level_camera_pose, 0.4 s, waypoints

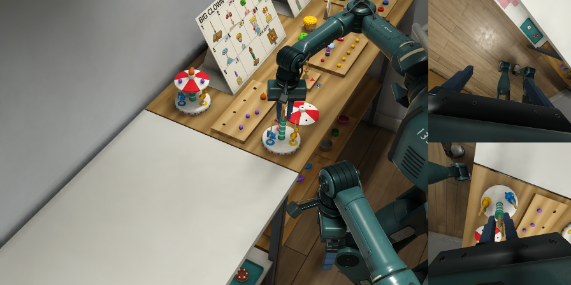R 202 1140 1258, 0 100 0, -100 0 0, 19. L 233 1018 708, 0 100 0, 4 0 100, 110. Base. Camera 1261, -1 71 71, 100 1 0
R550785565500600500400500500019 L558755427500600500504500600110 B500500500

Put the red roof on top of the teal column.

R553773568500600500400500500042
